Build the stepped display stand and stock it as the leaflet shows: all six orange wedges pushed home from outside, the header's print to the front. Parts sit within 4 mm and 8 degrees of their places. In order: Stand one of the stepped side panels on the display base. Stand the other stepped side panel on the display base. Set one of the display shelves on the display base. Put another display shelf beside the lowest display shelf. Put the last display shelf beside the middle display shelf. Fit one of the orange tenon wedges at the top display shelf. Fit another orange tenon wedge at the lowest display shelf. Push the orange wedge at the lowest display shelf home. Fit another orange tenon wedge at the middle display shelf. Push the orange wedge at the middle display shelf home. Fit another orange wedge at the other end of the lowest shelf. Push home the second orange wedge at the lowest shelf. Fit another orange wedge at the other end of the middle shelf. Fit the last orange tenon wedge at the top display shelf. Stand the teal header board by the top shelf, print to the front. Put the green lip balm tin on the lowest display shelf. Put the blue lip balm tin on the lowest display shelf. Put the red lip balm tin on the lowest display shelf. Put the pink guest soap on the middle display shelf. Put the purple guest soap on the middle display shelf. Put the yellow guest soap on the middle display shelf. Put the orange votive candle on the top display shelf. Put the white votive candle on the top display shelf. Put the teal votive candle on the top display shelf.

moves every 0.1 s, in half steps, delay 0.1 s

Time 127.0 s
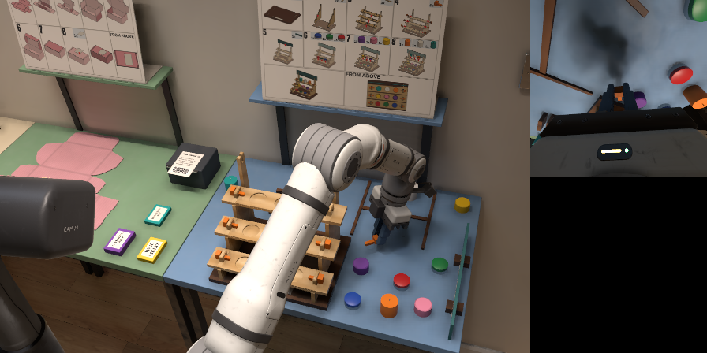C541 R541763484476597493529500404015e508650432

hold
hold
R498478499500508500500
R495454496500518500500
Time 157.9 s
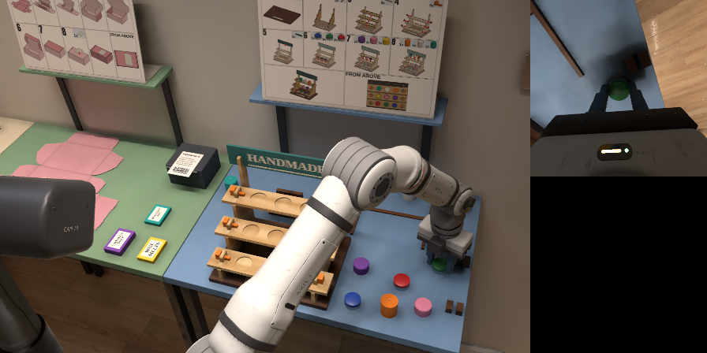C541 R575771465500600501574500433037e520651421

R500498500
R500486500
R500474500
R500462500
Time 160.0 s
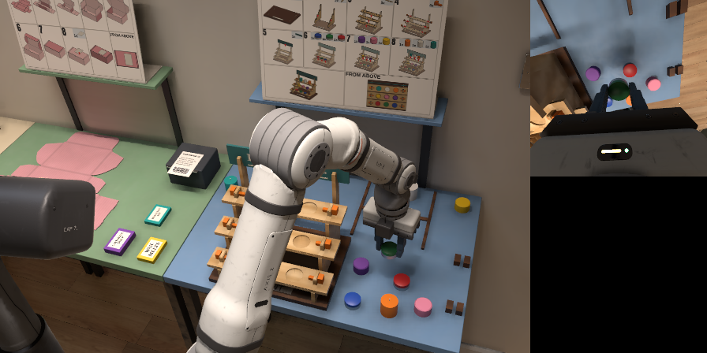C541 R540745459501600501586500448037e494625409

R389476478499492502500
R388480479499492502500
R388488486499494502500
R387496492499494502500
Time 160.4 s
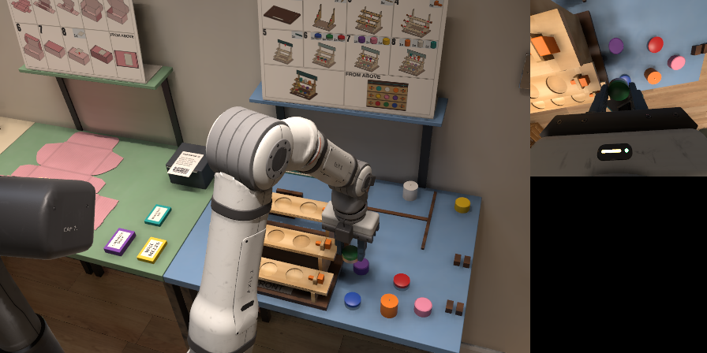C541 R518741454501600501588500453037e480617401

R387506501499494502500
R389516511499494502500
R391528521499494502500
R396536529501494503500
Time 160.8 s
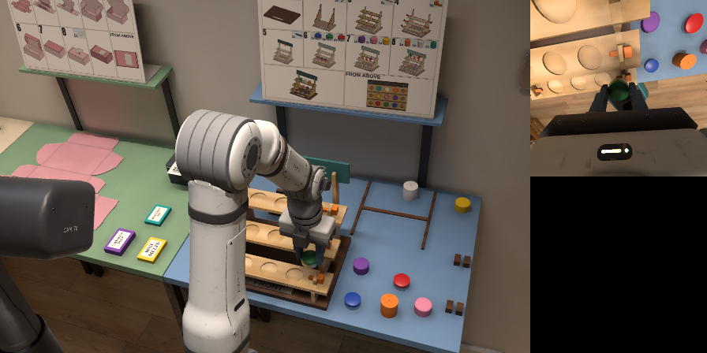C541 R495743455501600500590499457037e470615398

R405542535501494503500
R415546536502494501500
R437542531500494500500
R460534521500494500500
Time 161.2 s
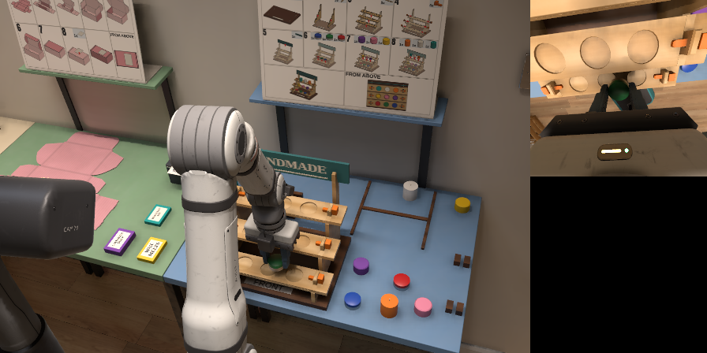C541 R477751461501600501592500461037e465617406

R482518511
hold
hold
hold
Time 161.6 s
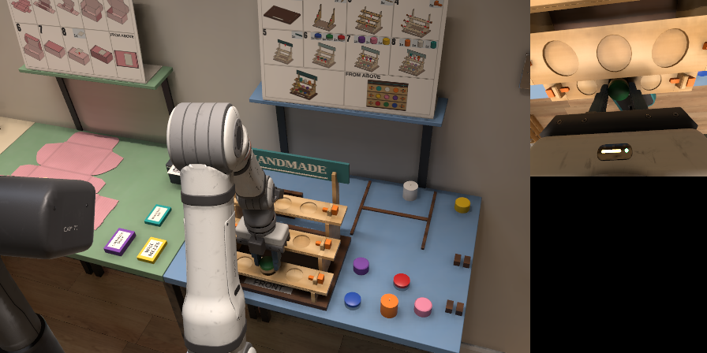C541 R473754463501600500593500463037e464619411

hold
R500500500
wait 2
R501506503
R501512503
R501516503
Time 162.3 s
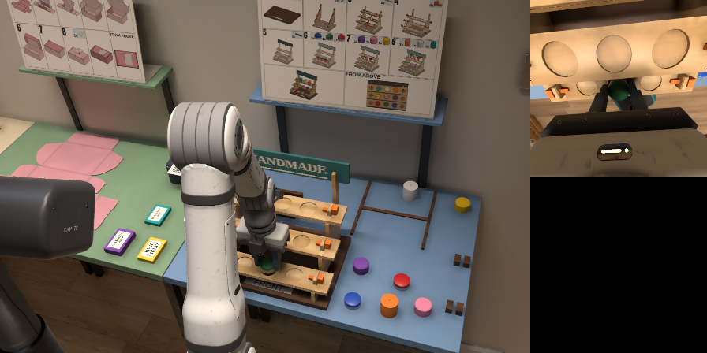C541 R473755463500600500593500463037e464619412

R499514502502500501514
R500508500502500501510
hold
hold
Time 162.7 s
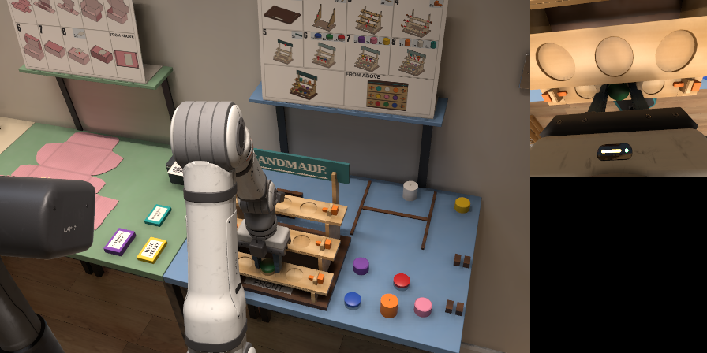C541 R473757463500600501593500463043e464620414

hold
hold
R500482500
R503464499500498500500
R516456494503488499500
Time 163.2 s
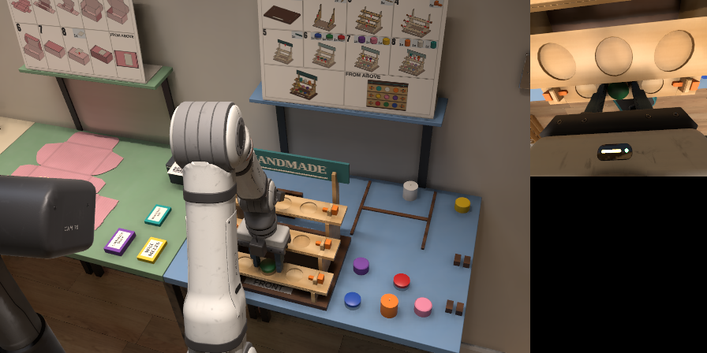C541 R473755464500600501593500463047e464620413

R535460485505478498500
R561466473507472499500
R581470462507468499505
R595480456507466499500
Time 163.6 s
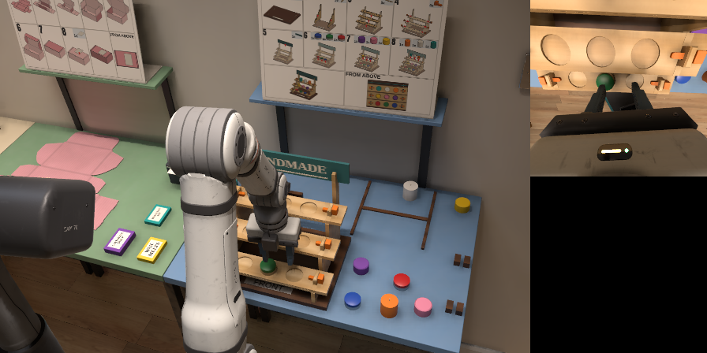C541 R482748460500600505597501477047e465616404

R601492456508464497500
R603506457508464497500
R602518459507464499500
R599532462509464500500
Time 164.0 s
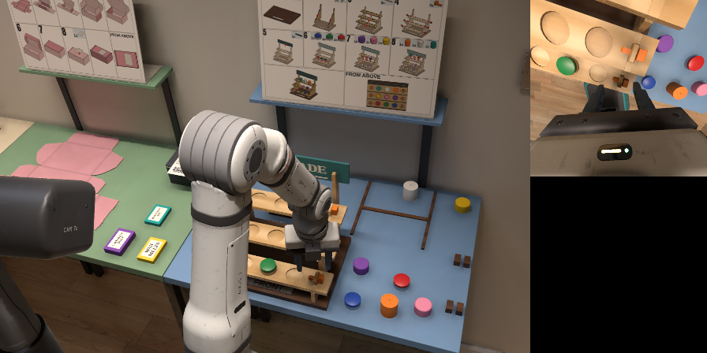C541 R502747451499599511600501502052e472614397

R589544468509464500500
R569558479509468500500
R546566490509476500500
R524560496509484500500
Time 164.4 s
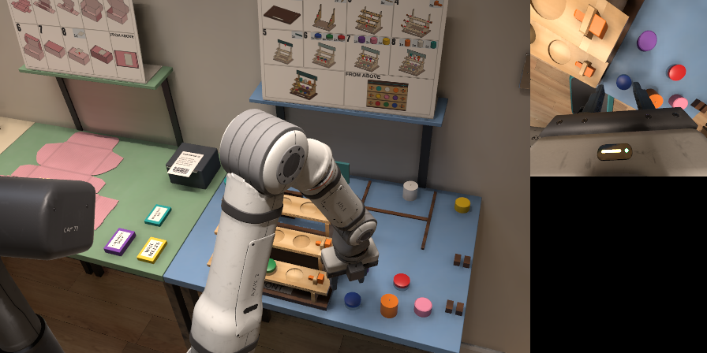C541 R518756446495598517597501525052e485618400

R508546497506490501500
R501524498
hold
hold
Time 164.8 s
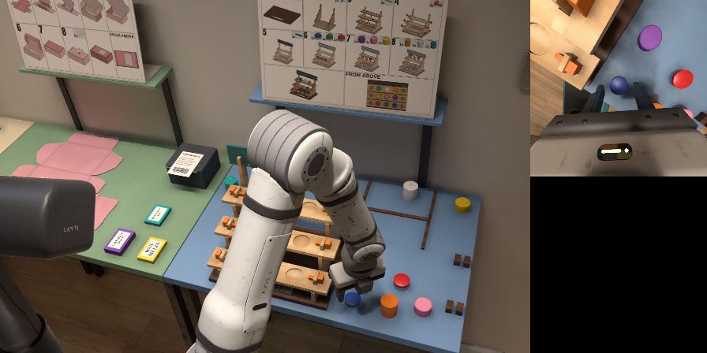C541 R520764446493598520595501531052e493623405

hold
hold
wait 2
R500516500502500501500
R500532500
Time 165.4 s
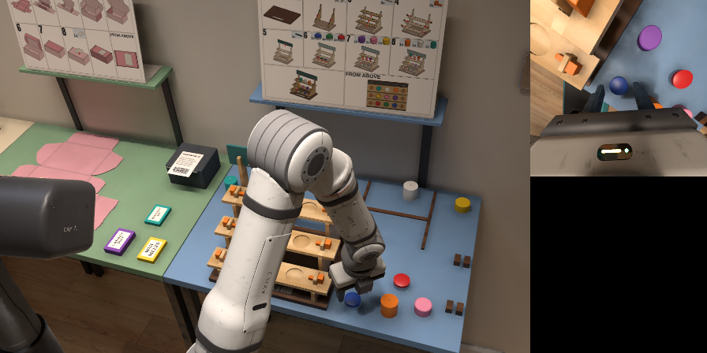C541 R520764446493598520595500531052e493623405

R500536500
R500528500
R498516499
hold
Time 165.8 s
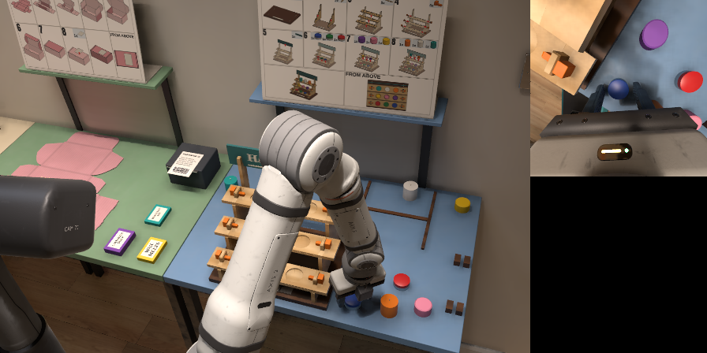C541 R520770446493598520595501531052e497627409

hold
R500498500500500500460
R500500500500500500460
R500500500500500500460
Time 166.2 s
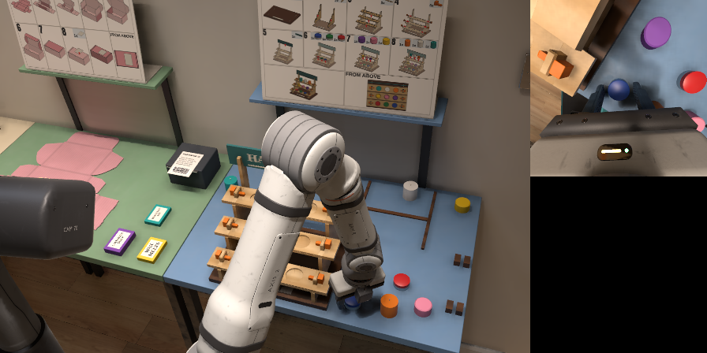C541 R520771446493598520595500531052e498627409

hold
R500500500500500500460
R500500500500500500490
R500498500500500500490
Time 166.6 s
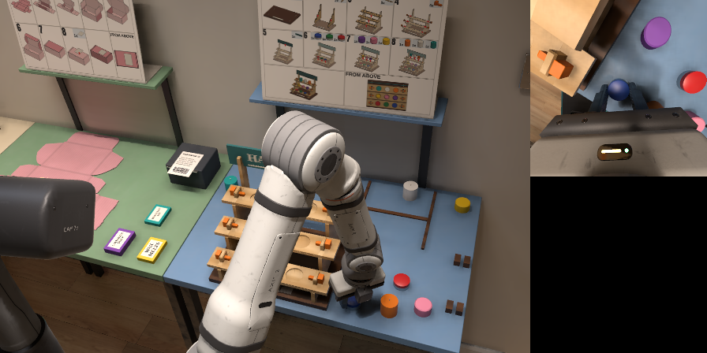C541 R520771446493598520595500531037e498627409

R500488500500500500490
R500474500
R500462500
R503458499
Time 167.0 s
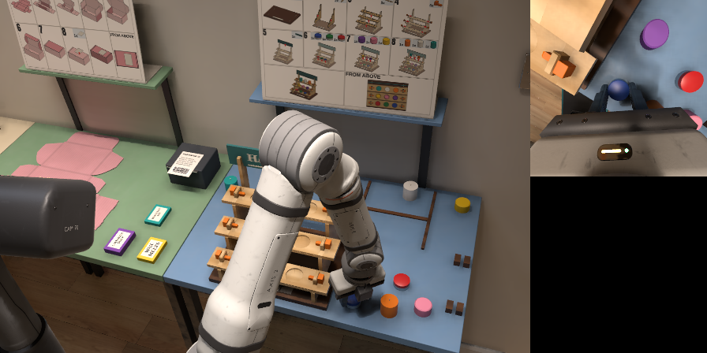C541 R520768446493598520595500531037e496626408

R502466501
R500476500
hold
R500496500
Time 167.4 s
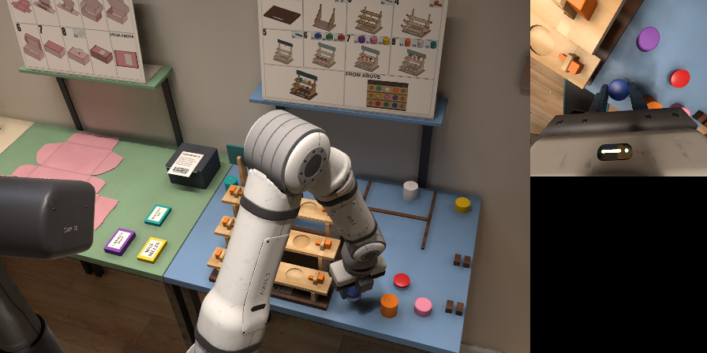C541 R520762446493598520595500531037e492622403

hold
hold
hold
R497490501500510500500
R492476503500522500500
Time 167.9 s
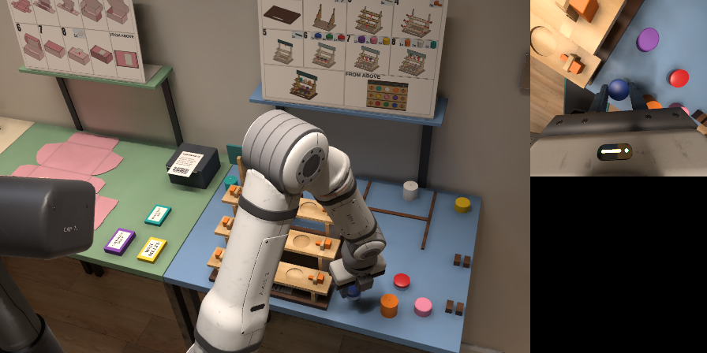C541 R520761446493598520595501531037e492622403

R477456507500534500500
R462442511500544500500
R447442515500550500500
R439454518500552500500
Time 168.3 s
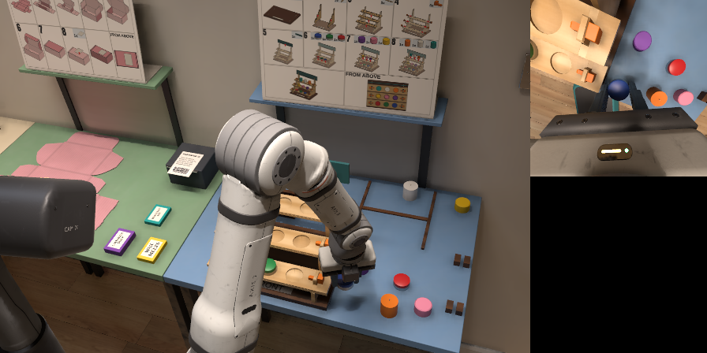C541 R515752447499598522600500506037e483617398

R430474523499554502500
R425488529499554502500
R423506533499554502500
R425518534502552501500
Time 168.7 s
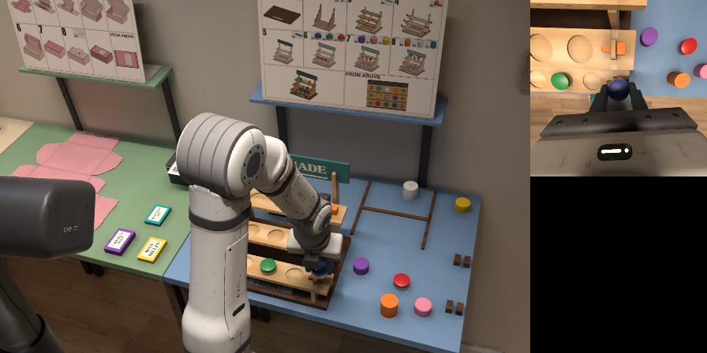C541 R501747452507598520595500470037e471614394

R436528528502550501500
R453530520501546503500
R473524512501536503500
R489516506502526501500
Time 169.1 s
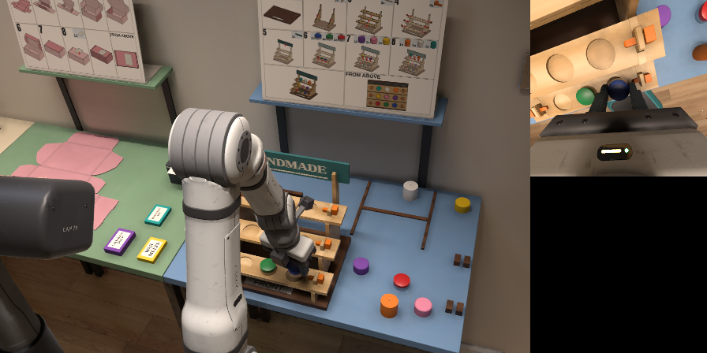C541 R489753457512598517580500440037e467615401

R496508500500516500500
R500504500500506500500
hold
hold
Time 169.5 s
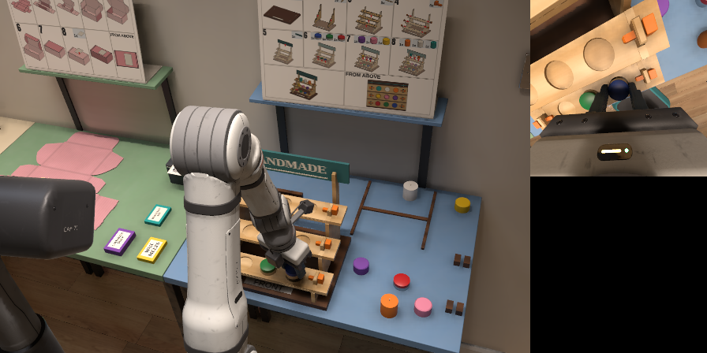C541 R488754458514598516575501433037e467616404

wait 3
R499504497
R499510497
R501514498
R500514500500502500514
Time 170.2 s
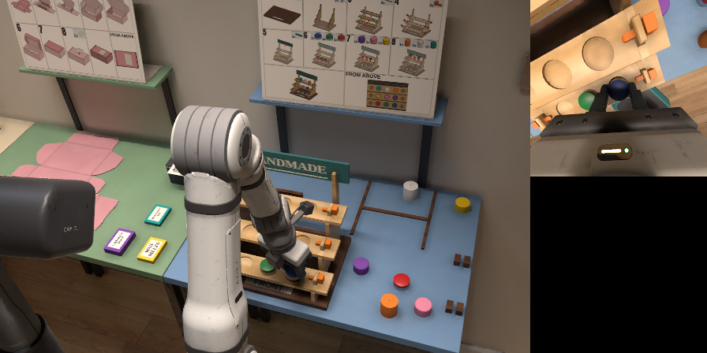C541 R488755457514598516575501434037e467616405

R500508500500502500510
hold
hold
hold
